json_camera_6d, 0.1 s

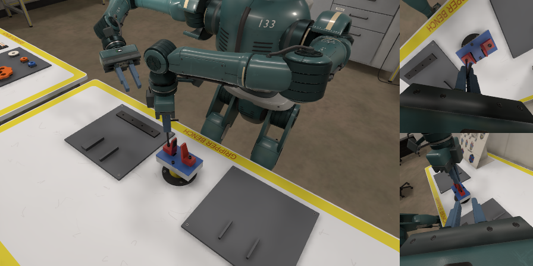R -199 -141 785, 43 88 -19, -86 33 -39, 25. L -90 -19 735, -2 73 69, 10 69 -72, 4. Base. Camera 1459, 3 -73 -68
{"right": {"position": [-0.199, -0.141, 0.785], "rotation": [0.276, -0.334, -0.901, -0.860, 0.334, -0.387], "gripper": 0.025}, "left": {"position": [-0.090, -0.019, 0.735], "rotation": [0.995, -0.049, 0.087, 0.097, 0.686, -0.721], "gripper": 0.004}, "base": [0.000, 0.000, 0.000]}

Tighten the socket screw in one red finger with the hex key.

{"right": {"position": [-0.199, -0.141, 0.785], "rotation": [0.275, -0.334, -0.901, -0.860, 0.334, -0.386], "gripper": 0.025}, "left": {"position": [-0.090, -0.017, 0.736], "rotation": [0.995, -0.050, 0.086, 0.097, 0.686, -0.721], "gripper": 0.000}, "base": [0.000, 0.000, 0.000]}
